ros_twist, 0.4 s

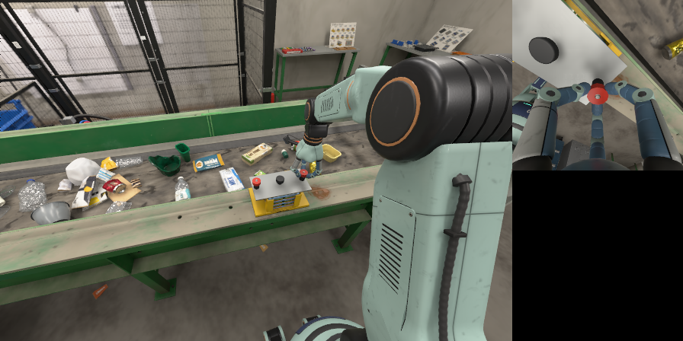R 486 -94 134, 0 0 -100, 19 -98 0, 25, tips 0 -20 145, 17 11 145, -18 10 145. Base. Camera 51 192 639, 69 -16 -71, -22 -97 0

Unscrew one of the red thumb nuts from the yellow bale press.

twist: {linear: {x: 0.000, y: 0.000, z: 0.000}, angular: {x: 0.00, y: 0.00, z: 2.07}}
gripper: {position: 0.010}
thumb: {thumb_x: 0.000, thumb_y: 0.000, thumb_z: 0.000}
index: {index_x: 0.000, index_y: 0.000, index_z: 0.000}
middle: {middle_x: 0.000, middle_y: 0.000, middle_z: 0.000}
cmd_vel: {linear: {x: 0.000, y: 0.000}, angular: {z: 0.000}}
